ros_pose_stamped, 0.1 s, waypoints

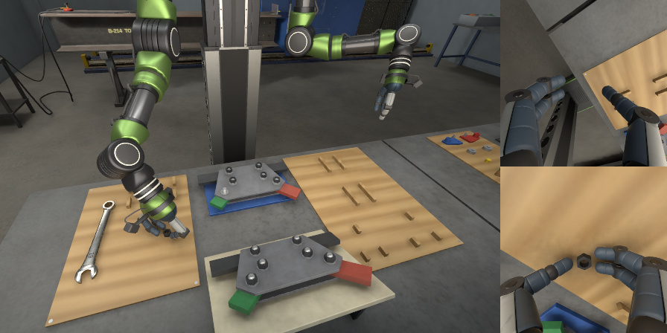R 564 -330 0, 0 0 -100, -66 -75 0, 28, tips 0 -23 129, 12 22 131, -12 23 131. L 349 452 164, -1 0 -100, 83 -56 0, 55, tips 0 37 146, 12 -35 146, -12 -36 146. Base. Camera 969 -243 537, -74 24 -63, 28 96 4
right_pose: {position: {x: 0.5637, y: -0.3301, z: 0.0002}, orientation: {x: -0.935, y: 0.354, z: -0.001, w: 0.000}}
right_gripper: {position: 0.0279}
right_thumb: {thumb_x: 0.0000, thumb_y: -0.0227, thumb_z: 0.1288}
right_index: {index_x: 0.0115, index_y: 0.0222, index_z: 0.1307}
right_middle: {middle_x: -0.0115, middle_y: 0.0225, middle_z: 0.1309}
left_pose: {position: {x: 0.3486, y: 0.4518, z: 0.1639}, orientation: {x: -0.885, y: -0.466, z: 0.003, w: 0.001}}
left_gripper: {position: 0.0550}
left_thumb: {thumb_x: 0.0000, thumb_y: 0.0366, thumb_z: 0.1457}
left_index: {index_x: 0.0115, index_y: -0.0350, index_z: 0.1462}
left_middle: {middle_x: -0.0115, middle_y: -0.0362, middle_z: 0.1464}
base: {forward: 0.0000, left: 0.0000, turn_left: 0.000}

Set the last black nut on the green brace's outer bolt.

right_pose: {position: {x: 0.5629, y: -0.3307, z: -0.0012}, orientation: {x: -0.935, y: 0.355, z: 0.001, w: -0.001}}
right_gripper: {position: 0.0181}
right_thumb: {thumb_x: 0.0000, thumb_y: -0.0187, thumb_z: 0.1298}
right_index: {index_x: 0.0115, index_y: 0.0172, index_z: 0.1307}
right_middle: {middle_x: -0.0115, middle_y: 0.0165, middle_z: 0.1309}
left_pose: {position: {x: 0.3488, y: 0.4518, z: 0.1640}, orientation: {x: -0.885, y: -0.466, z: 0.003, w: 0.001}}
left_gripper: {position: 0.0555}
left_index: {index_x: 0.0115, index_y: -0.0353, index_z: 0.1462}
left_middle: {middle_x: -0.0115, middle_y: -0.0363, middle_z: 0.1464}
base: {forward: -0.0001, left: -0.0002, turn_left: 0.000}
